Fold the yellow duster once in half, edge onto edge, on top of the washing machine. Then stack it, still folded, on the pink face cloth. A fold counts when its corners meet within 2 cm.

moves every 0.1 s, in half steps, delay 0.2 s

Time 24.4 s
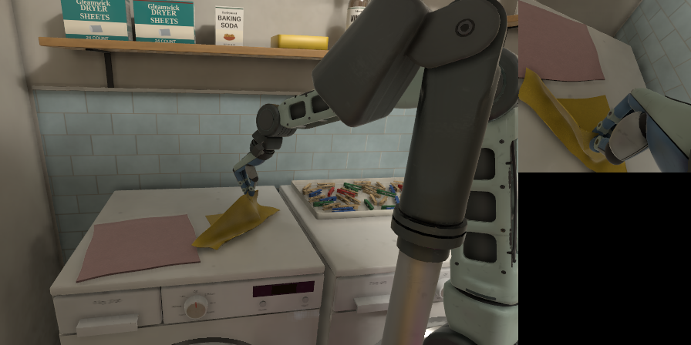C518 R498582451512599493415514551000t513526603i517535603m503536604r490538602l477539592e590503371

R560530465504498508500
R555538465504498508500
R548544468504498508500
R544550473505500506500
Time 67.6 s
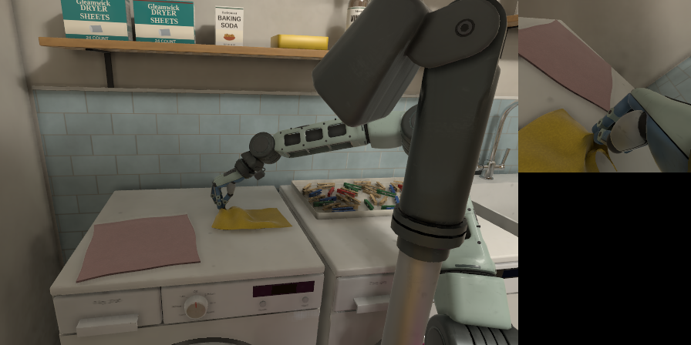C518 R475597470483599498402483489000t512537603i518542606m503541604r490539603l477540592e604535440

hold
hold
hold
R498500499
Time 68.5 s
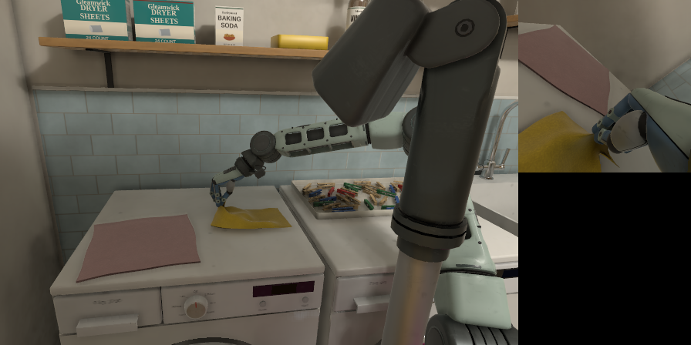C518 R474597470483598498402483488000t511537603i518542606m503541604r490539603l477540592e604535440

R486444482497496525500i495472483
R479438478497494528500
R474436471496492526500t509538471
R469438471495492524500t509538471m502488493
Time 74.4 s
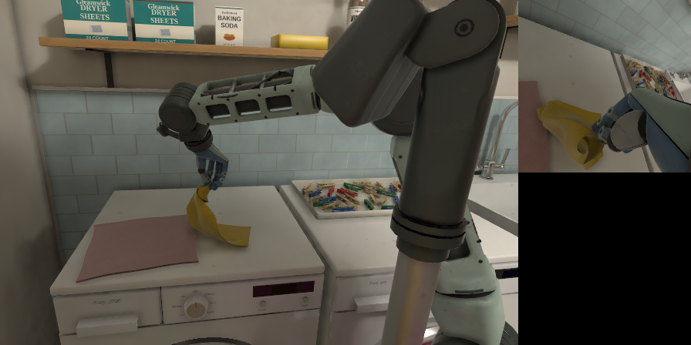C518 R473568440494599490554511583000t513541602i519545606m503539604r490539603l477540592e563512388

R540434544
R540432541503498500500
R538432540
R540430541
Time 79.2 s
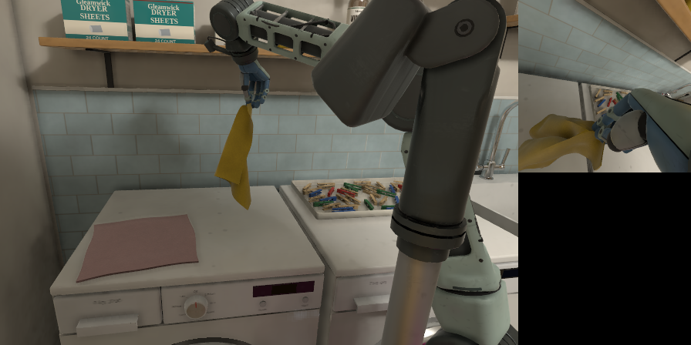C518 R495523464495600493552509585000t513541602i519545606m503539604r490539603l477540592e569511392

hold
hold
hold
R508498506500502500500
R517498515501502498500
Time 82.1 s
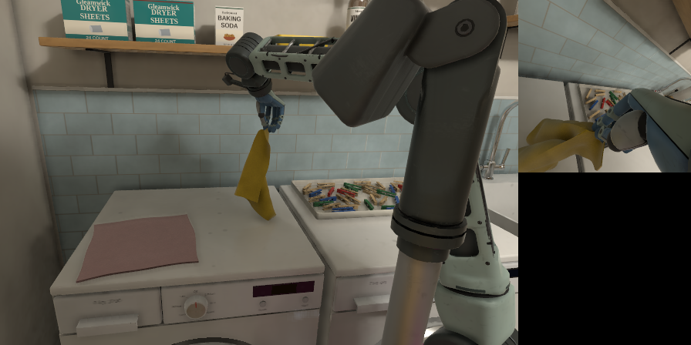C518 R504544472501600501559499581000t513541602i519545606m503539604r490539603l477540592e576509388

R461552455
R460552456504502498500
R458552455504502498500
R460554456502500497500
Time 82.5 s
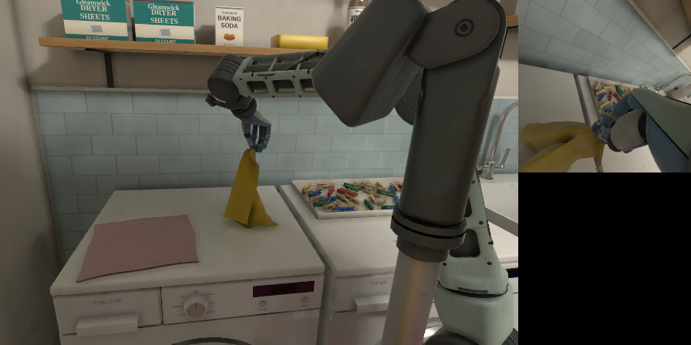C518 R495556462502600504559496580000t513541602i519545606m503539604r490539603l477540592e573509388

R463554456502500497500
R461554455504500498500
R461552455504502498500
R460554456504502498500
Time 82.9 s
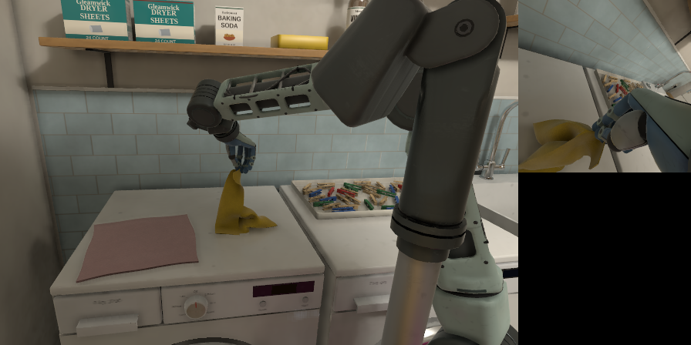C518 R487569453505600506559492580000t513541602i519545606m503539604r490539603l477540592e567511388

R462552457
R463552456504500498500
R463554456
R462558457502502497500
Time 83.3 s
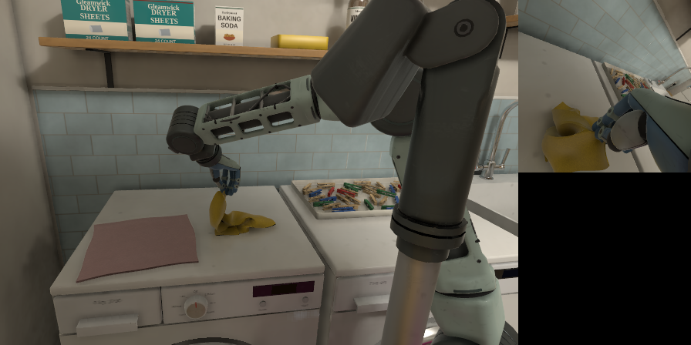C518 R478581444506599509560489579000t513541602i519545606m503539604r490539603l477540592e560514389

R463554459504502498500
R465554460504500498500
R470548466
R476542472
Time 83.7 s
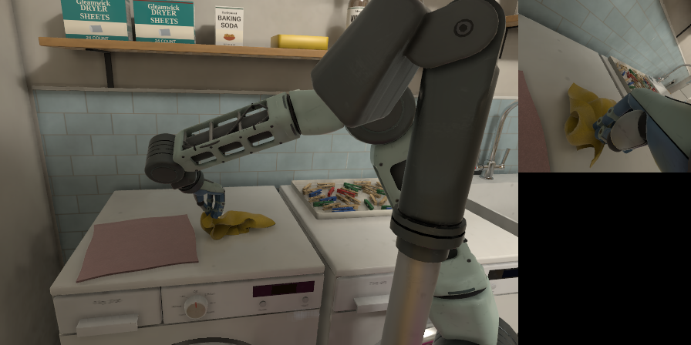C518 R469594435508599511560486579000t513541602i519545606m503539604r490539603l477540592e550518390

R480538476e475518511
R485532479
R491524486
R493518490
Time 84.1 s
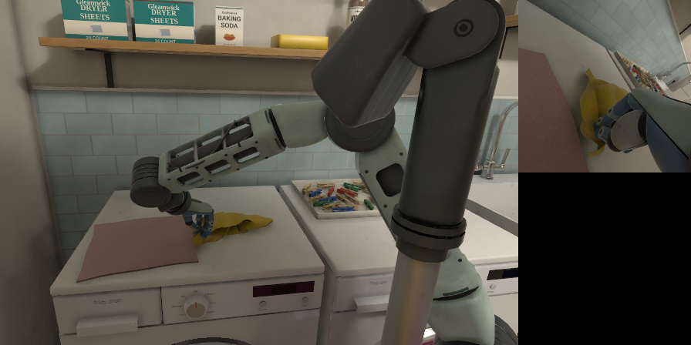C518 R465602430509599511560486579000t513541602i519545606m503539604r490539603l477540592e544522392

R496510495
hold
hold
hold
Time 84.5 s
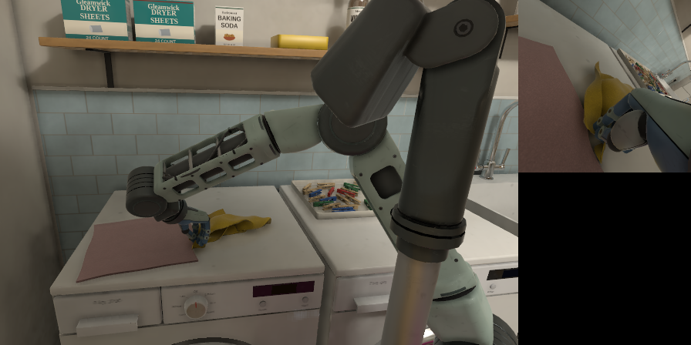C518 R463605428508599511560486579000t513541602i519545606m503539604r490539603l477540592e543523392

hold
R503496500
hold
hold
R503498500
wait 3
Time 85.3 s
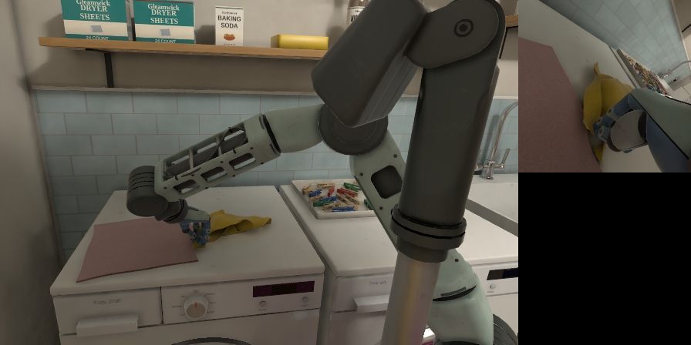C518 R464605429508599511560486579000t513541602i519545606m503539604r490539603l477540592e543523392

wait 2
R506496492499498502500
R513496485499494502500
R520496482496492502500
R526498482496490502500
R531498481496490502500
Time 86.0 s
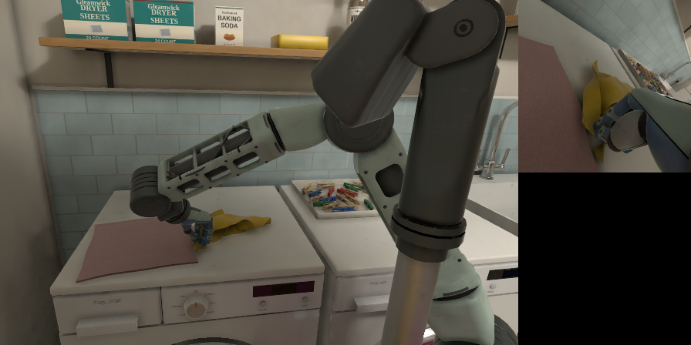C518 R467605426507599509557489582000t513541602i519545606m503539604r490539603l477540592e546521391

R536500484496490502500
R534502490498490503500
R530504492498492503500
R524504495
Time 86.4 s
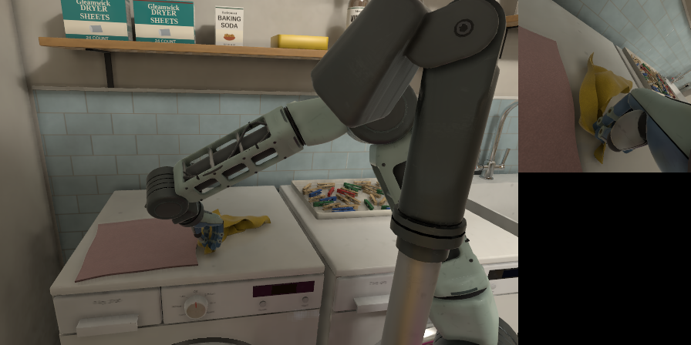C518 R473605423504600507551491586000t513541602i519545606m503539604r490539603l477540592e554516388

R517500497497498500500t506534474i494470482
R508498499t504523485i496480490m501498497r499506501l498505501
Rt501498499i498502499m500510501r499514501l498513501
Rt499477503i499515499m499523503r499521500l500522500
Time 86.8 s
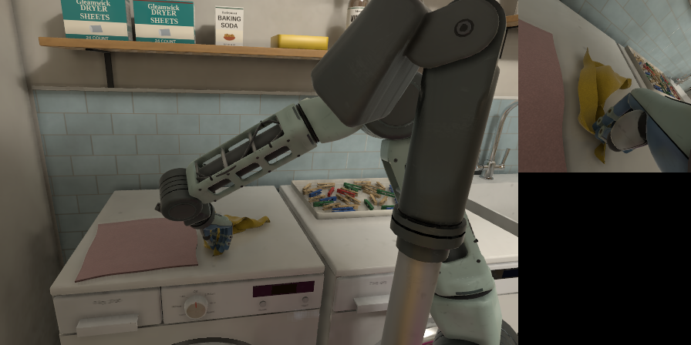C518 R476606423504600506549493587000t513541602i520546607m503540604r489541603l476543592e557514387

Rt500472503i498518499m500520501r500515499
Rt500472502i498515498m501518500r501508499
R501498498t500489500i499507499m501506499r501506499l501505499
Rt500498500i500501500m500502500
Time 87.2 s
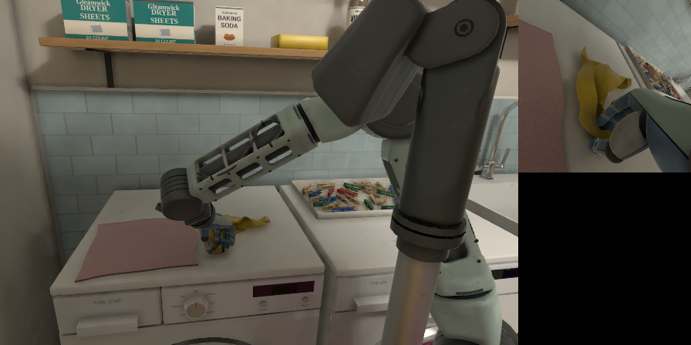C518 R476606423504600506549493587032t513517604i518562605m503561605r489558602l476562592e557514387

hold
R501490498t500502500i500499500m500499500l500501500
R502482497i500499500
R504474495
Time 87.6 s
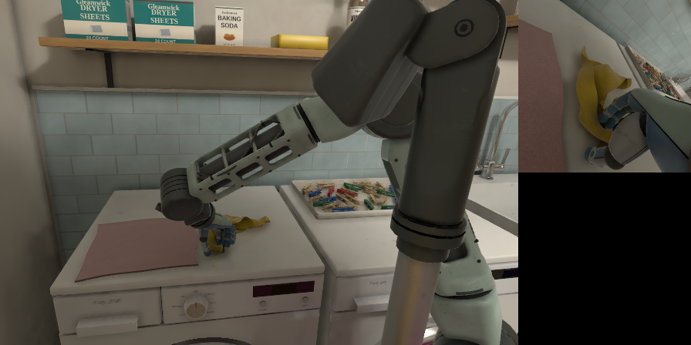C518 R476606423504600506549493587035t513515604i518563605m503563605r490563602l477564592e558514386

R506466495500496500500t500499500i500501500m500501500r500502500l500502500
R512458497500486500500
R520452497499474502500t500498500i500502500m500502500r500503500l500502500
R527452500497468500500
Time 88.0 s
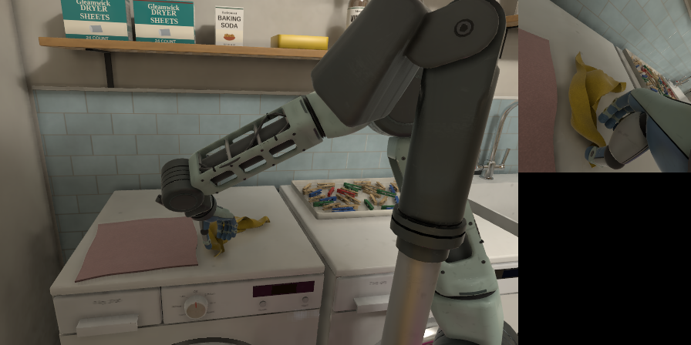C518 R478598422503600506542494590036t513515604i518564605m504564605r490564602l477566592e562511383

R538452503497468500500t500497500i500503500m500502500r500502500l500502500
R545458506497468500500i500502500m500502500
R549464508497466500500t500497500i500503500m500503500r500502500l500503500
R553470511497466500500
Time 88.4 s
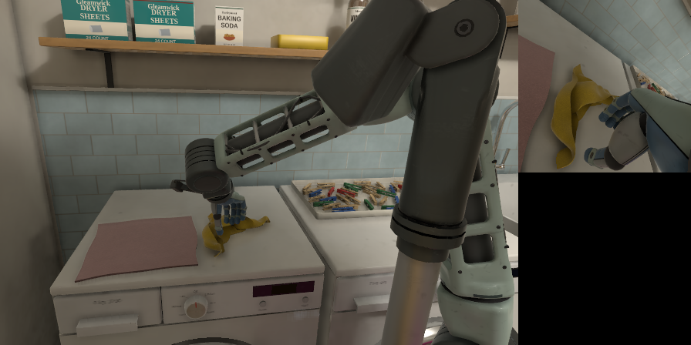C518 R485589423502600504522496598041t513513604i518566605m504566605r490566602l476568592e577506374

R555476515497466500500t500497500i500503500m500502500r500503500l500503500
R556484518497466500500
R555490520497466500500t500497500i500502500m500502500r500503500l501502500
R555494520496466499500m500502500
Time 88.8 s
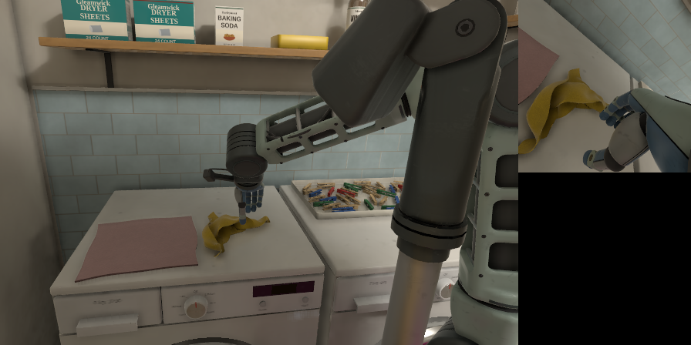C518 R497584427501600502495498600046t513510604i518569605m504568605r490569602l476571592e592502362

R552498520497470500500i500501500
R542502520499482502500
R534502517500492500500
R525504513
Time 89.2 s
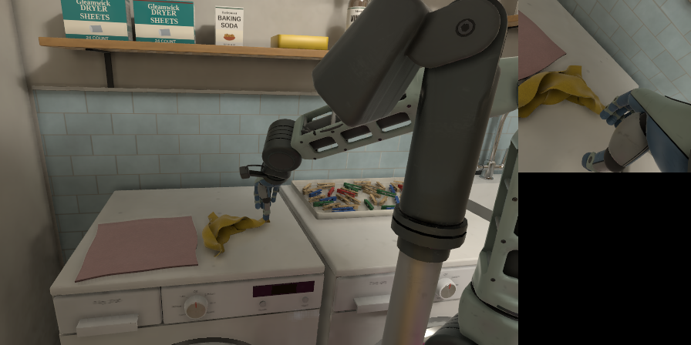C518 R508584431500600500475500597049t513508604i518570605m503570605r490571602l477572592e600502353

R519502508
R511502505
hold
hold
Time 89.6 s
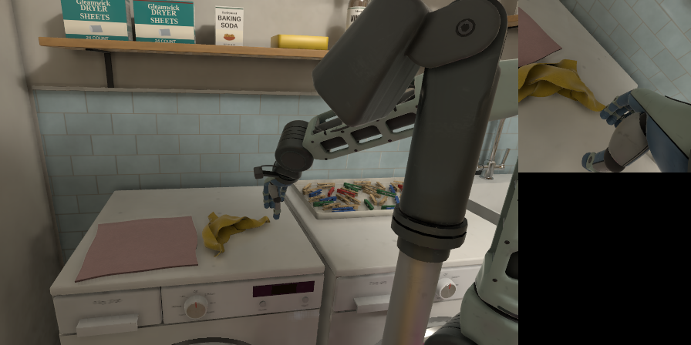C518 R512585434500600500473500596049t513508604i518570605m503570605r490571602l477572592e601502351

R500498497
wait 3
R500498497
hold
R498498499
hold
hold
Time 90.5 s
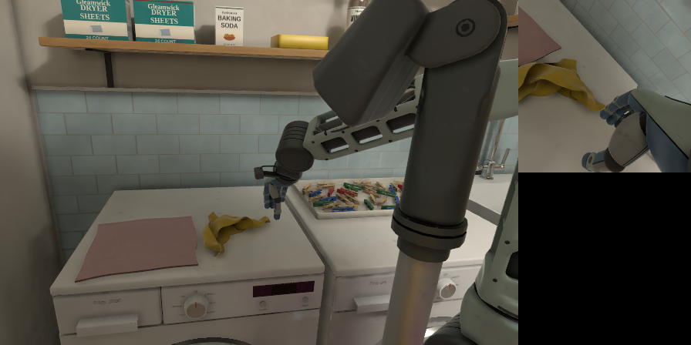C518 R512585434500600500474500596049t513508604i518570605m503570605r490571602l477572592e601502352

R490498507497496500500l500501500
R478498516497494500500
R467498528497494498500
R459496537497494498500i500501500m500501500r500501500
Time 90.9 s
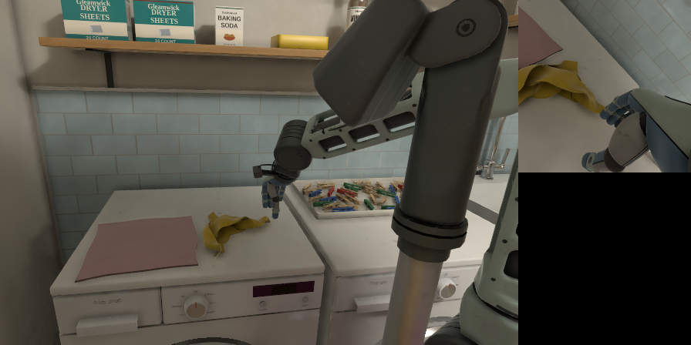C518 R509585436500600499471501596049t513508604i518570605m503570605r490571602l477573592e600502354

R447500546496492499500
R437502553496492499500
R435506556496492499500
R433510558496490499500t500499500
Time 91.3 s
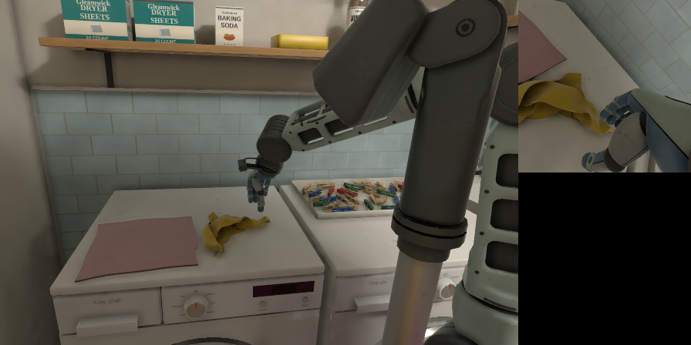C518 R498585446502600496466505594050t513508604i518571605m503571605r490572602l477573592e590503368

R433514558497490498500
R432520557497492498500
R438524549497492500500
R443528545497492500500
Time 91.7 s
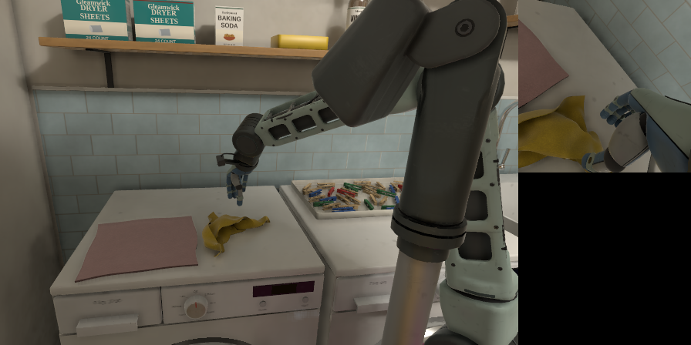C518 R483588459504600493460509591051t513507604i518571605m503571605r490572602l477573592e578507385

R453526538497494500500
R465522529
R473518520500498500500
R483512513
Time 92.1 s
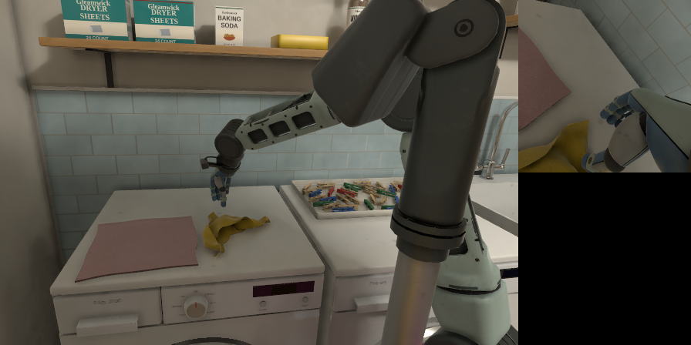C518 R472595467505599490456511589051t513507604i518571605m503571605r490572602l477573592e569513396

R494506505
hold
hold
hold
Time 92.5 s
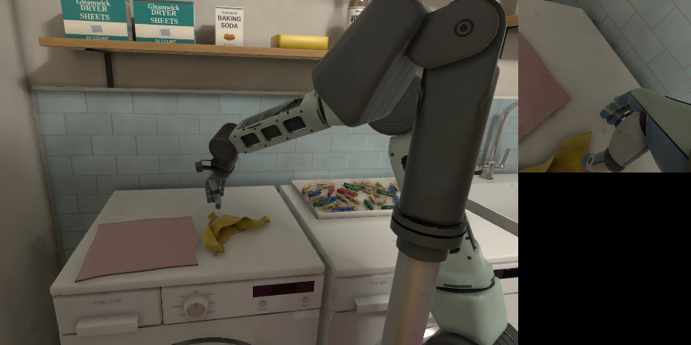C518 R470597469505599491456511589051t513507604i518571605m503571605r490572602l477573592e566515399

hold
hold
R501496498
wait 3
R501506498
R501516498
R503524500
R503528500
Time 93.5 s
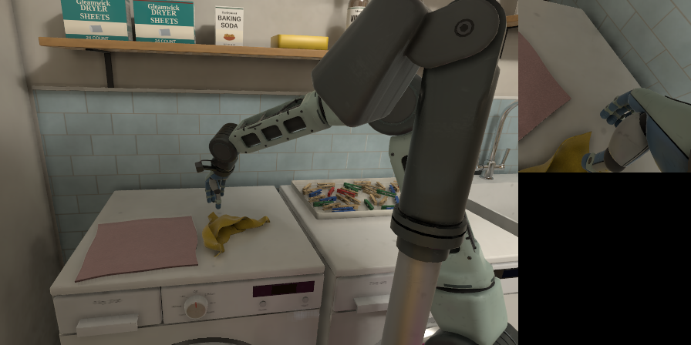C518 R470598469505599491456511589051t513507604i518571605m503571605r490572602l477573592e566515399

R501528498
R501526498
R501520498
R501512498
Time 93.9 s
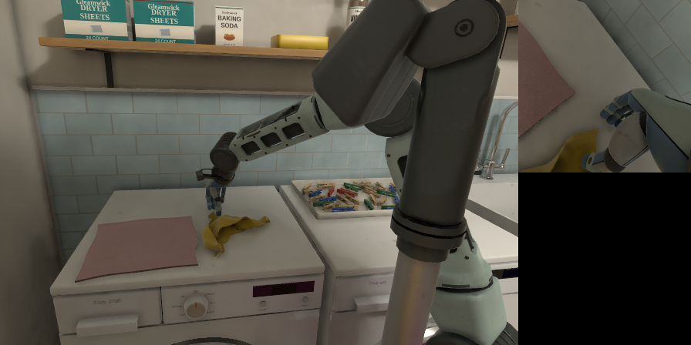C518 R470604469505599491456511589051t513507604i518571605m503571605r490572602l477573592e564516400

R501504498
hold
hold
Rt500506500i500495500m500495500r500495500l500495500
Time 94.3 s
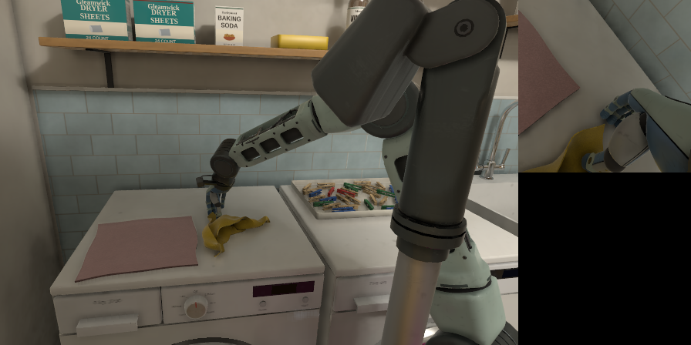C518 R470607469505599491456511589051t513507604i518571605m503571605r490572602l477573592e564516401

R502498497
Ri500495500m500495500r500495500l500496500
Rt500504500i500495500m500495500r500495500l500496500
Rt500504500i500495500m500495500r500495500l500496500
Rt500504500i500495500m500495500r500495500l500496500
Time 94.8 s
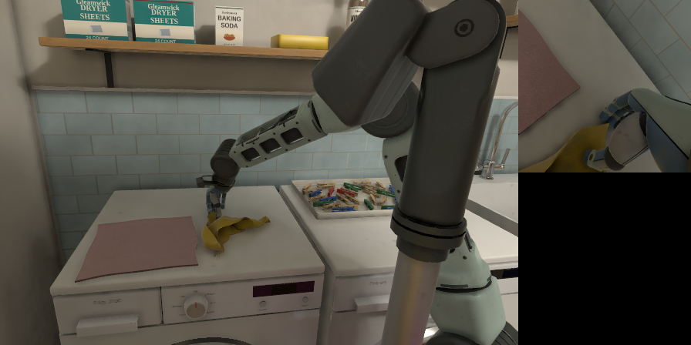C518 R471607469505599491456511589041t513512604i518566605m504566605r490567602l477568592e564516400

Rt500504500i500495500m500495500r500495500l500496500
Rt500504500i500495500m500495500r500496500l500496500
Rt500504500i500495500m500495500r500496500l500496500
Rt500504500i500495500m500495500r500496500l500496500
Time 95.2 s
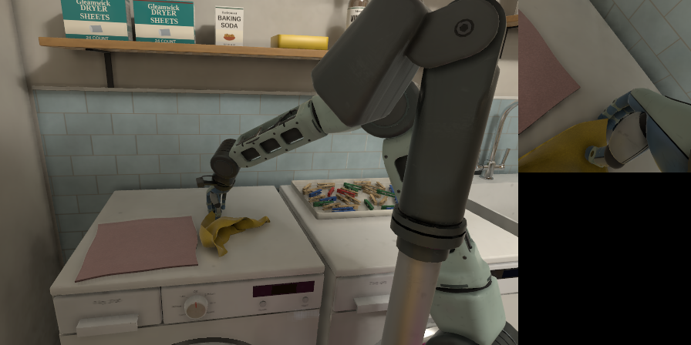C518 R471607469505599491456511589030t513517604i518560605m504560605r490560602l477563592e564516400

Rt500504500i500495500m500495500r500496500l500495500
Rt500504500i500495500m500495500r500496500l500495500
Rt500504500i500495500m500495500r500496500l500495500
Rt500504500i500495500m500495500r500496500l500495500
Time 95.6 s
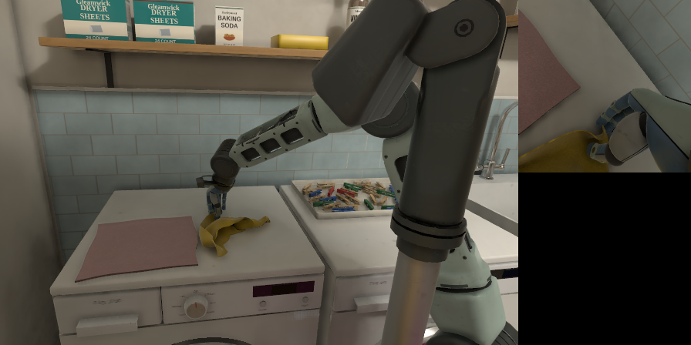C518 R471607469505599491456511589020t513521604i518554605m504554605r490555602l477557592e564516400

Rt500504500i500495500m500495500r500496500l500495500
Rt500505500i500495500m500495500r500496500l500495500
Rt500505500i500494500m500495500r500496500l500494500
Rt500505500i500494500m500495500r500496500l500494500
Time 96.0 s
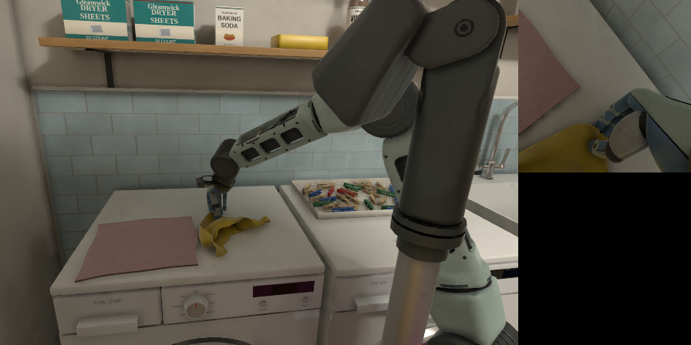C518 R471607469505599491456511589009t513526604i518548606m504548605r490551602l477551592e564516400

Rt500505500i500494499m500495500r500496500l500494500
Rt500505500i500494498m500495500r500495500l500494500
Rt500506500m500495500r500495500l500495500
Rt500504499i500497499m500498499r500493500
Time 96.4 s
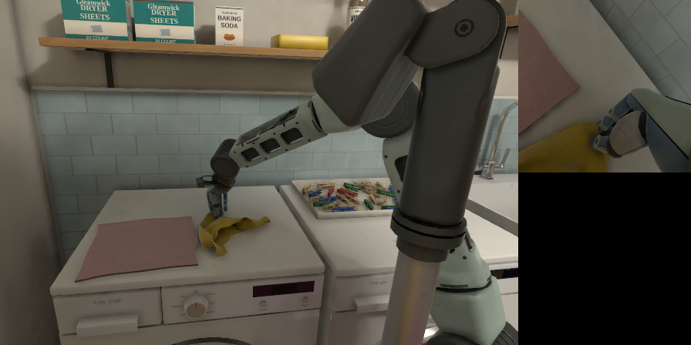C518 R471607469505599491456511589001t513529605i518542606m503543606r490546602l477544592e564516400

Rt502522491i498488495m501493496
Rt505538478i496479488m501488492
Rt507546467i495473483m501485490
Rm501485491
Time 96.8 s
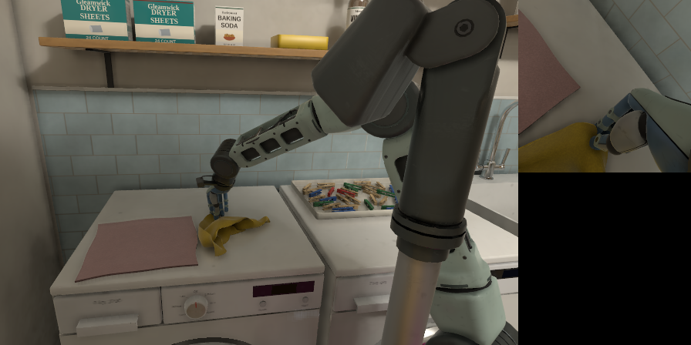C518 R471607469505599491456511589000t513530605i518541605m504541606r490539602l476540592e564516400

hold
R502498497t507543469
hold
R502498497
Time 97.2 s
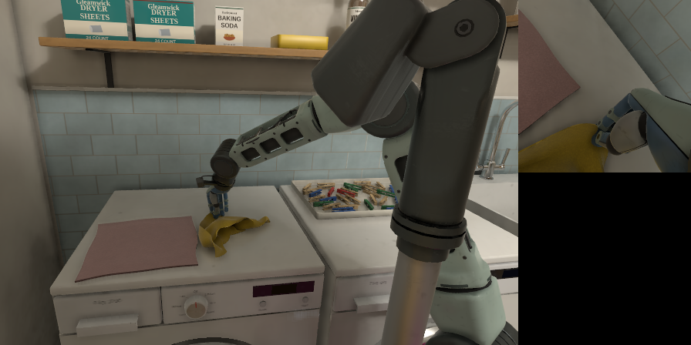C518 R471607469505599490456511589000t513533604i518540605m503541606r490538602l477540592e564516400

hold
R501500496
R502500494
hold
R502500497
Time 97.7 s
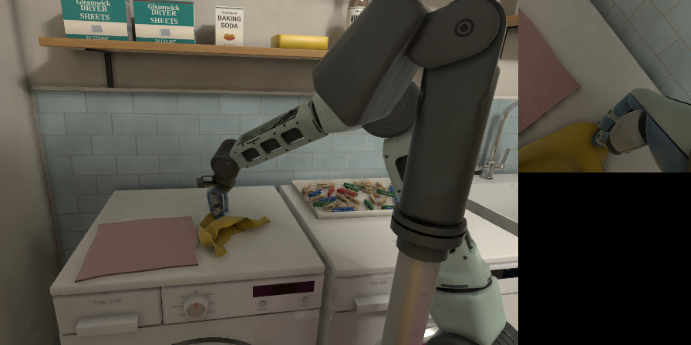C518 R471607469505599490456511589000t513533604i518540605m503541606r490538602l477540592e564516400

R502500497
hold
R502500497
R504500495
hold
R501500496
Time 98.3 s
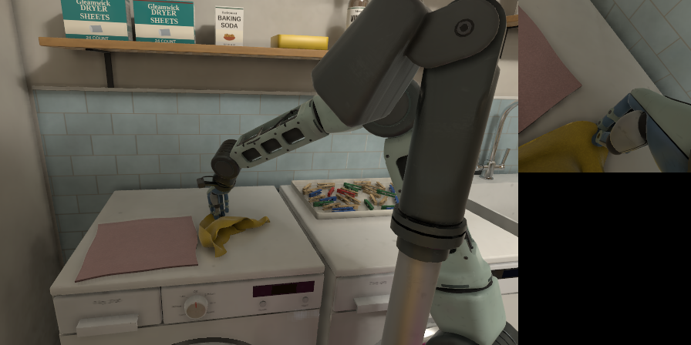C518 R471607468505599490456511589000t513533604i518540605m503541606r490538602l477540592e565515400

R501502496
hold
R502502497
R502500497
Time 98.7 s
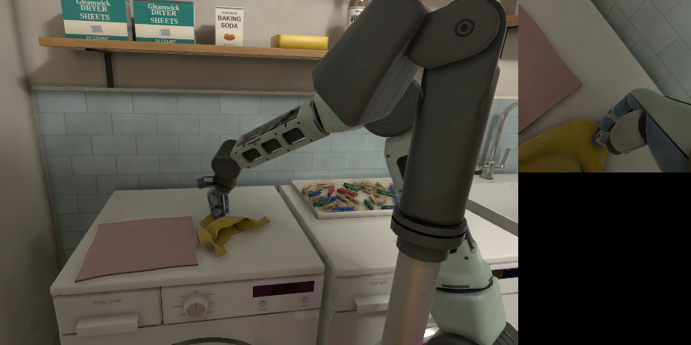C518 R471608468505599491456511589000t513533604i518540605m503541606r490538602l477540592e565515399

hold
R502496497
R504486495
R505474494
R506460492
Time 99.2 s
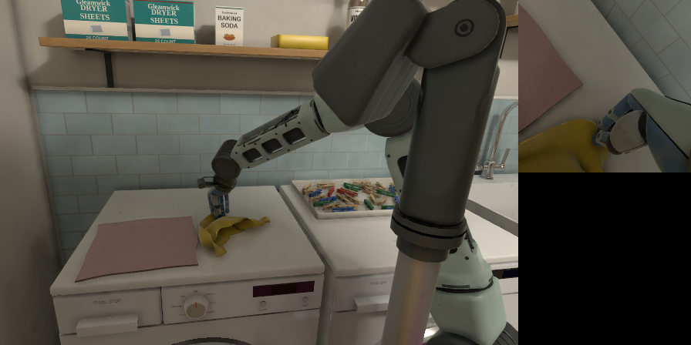C518 R472607467505599490456511589000t513533604i518540605m503541606r490538602l477540592e565515399

R507450490
R508444486e525488486
R507456487
R505476494
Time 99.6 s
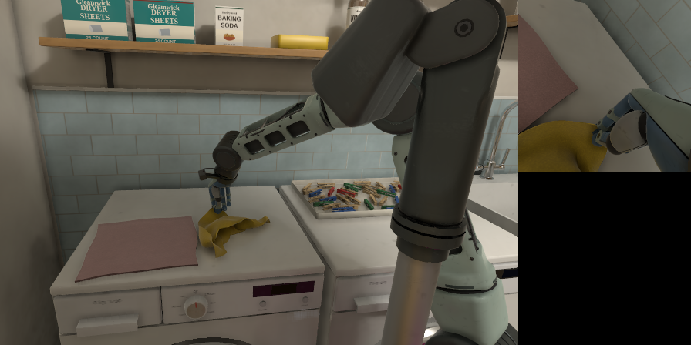C518 R473598466505599491456511589000t513533604i518540605m503541606r490538602l477540592e569513396

hold
hold
hold
hold
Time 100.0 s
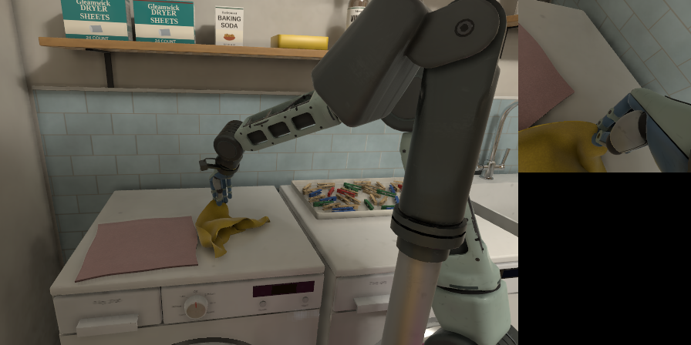C518 R474594465505599490456511589000t513533604i518540605m503541606r490538602l477540592e570512395

R505484496502496501500
R511468495502494501500
R515456493502492501500
R517448490500490500500
R521438488500490500500
R525430489502490501500
